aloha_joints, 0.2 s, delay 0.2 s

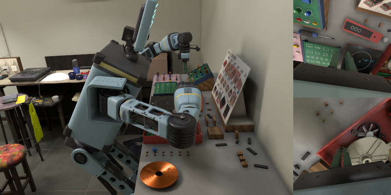R joints 112 38 -83 127 86 -95 -158, 386 -128 57, 0 0 -100, -92 40 0, 8. L joints 127 75 -74 117 103 -110 44, 409 383 196, 0 0 -100, -1 -100 0, 21. Torso joints 362. Base. Camera 323 -1150 673, -11 91 -39, 99 9 -7
[2.222, 1.305, -1.287, 2.044, 1.798, -1.912, 0.776, 0.19, 1.961, 0.668, -1.449, 2.225, 1.509, -1.660, -2.754, 0.07, 0.362, 0.000, 0.000, 0.000]

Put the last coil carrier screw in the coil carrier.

[2.222, 1.303, -1.287, 2.043, 1.798, -1.913, 0.777, 0.19, 1.942, 0.669, -1.443, 2.227, 1.489, -1.665, -2.463, 0.00, 0.361, 0.000, 0.000, 0.000]
